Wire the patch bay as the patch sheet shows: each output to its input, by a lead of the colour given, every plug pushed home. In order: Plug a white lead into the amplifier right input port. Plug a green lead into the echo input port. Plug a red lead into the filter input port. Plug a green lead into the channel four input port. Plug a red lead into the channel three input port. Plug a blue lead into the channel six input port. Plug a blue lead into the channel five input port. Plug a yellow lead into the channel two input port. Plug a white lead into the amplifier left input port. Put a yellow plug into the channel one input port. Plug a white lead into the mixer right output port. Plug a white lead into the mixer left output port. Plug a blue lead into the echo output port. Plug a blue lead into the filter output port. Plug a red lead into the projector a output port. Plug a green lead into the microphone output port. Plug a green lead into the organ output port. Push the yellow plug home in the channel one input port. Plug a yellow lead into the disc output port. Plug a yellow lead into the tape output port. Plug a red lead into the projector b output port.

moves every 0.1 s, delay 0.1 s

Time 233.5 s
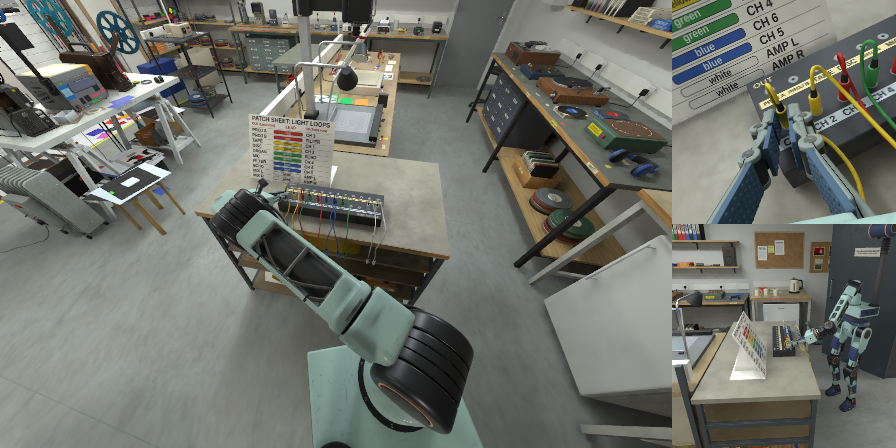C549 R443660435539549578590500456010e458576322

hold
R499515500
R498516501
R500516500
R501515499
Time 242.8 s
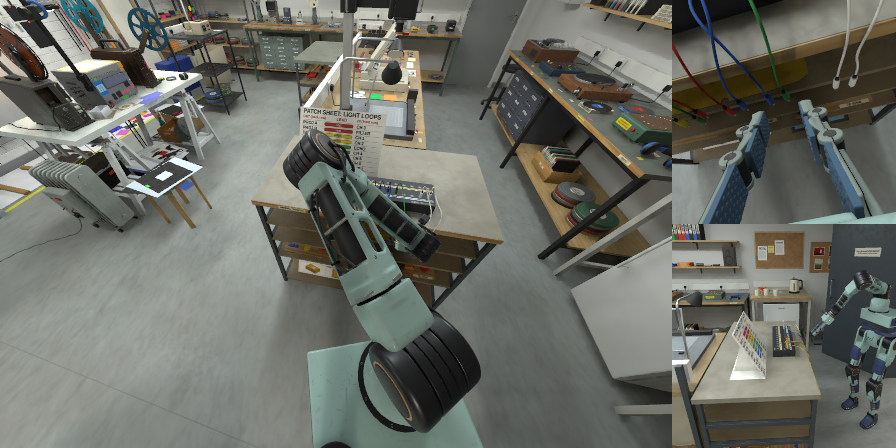C550 R565671381513576564598499481036e490560343

hold
hold
hold
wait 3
R518513499499500500500
R536526498499500501500e534532525
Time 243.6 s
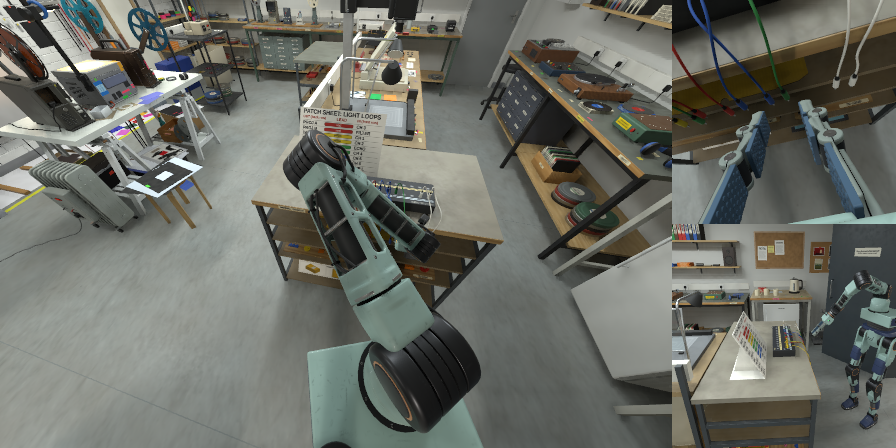C550 R565671381513576564598499481036e493561345

R544532497498500501500e542540525
R542531497e541535520
R538530498499500500500e539533515
R536530501499500501500e537532511
R531529503
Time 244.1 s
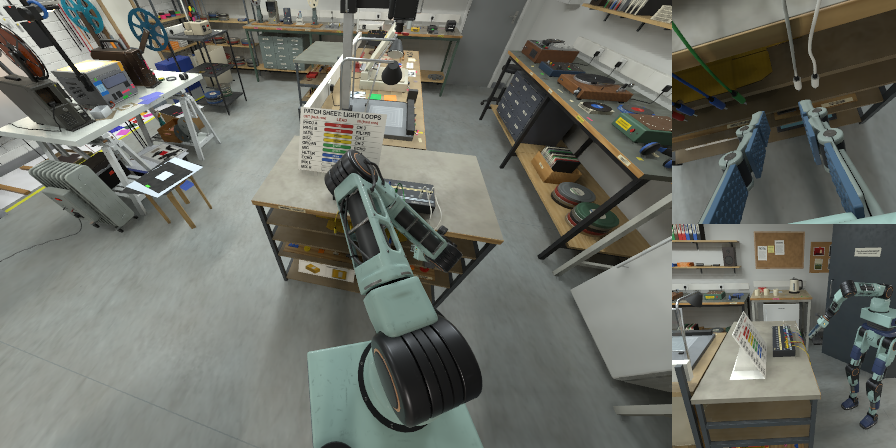C550 R587688380512578561598500481036e514581355

R527527506499500500500
R518526510
R509524513e507518500
R503515509
hold
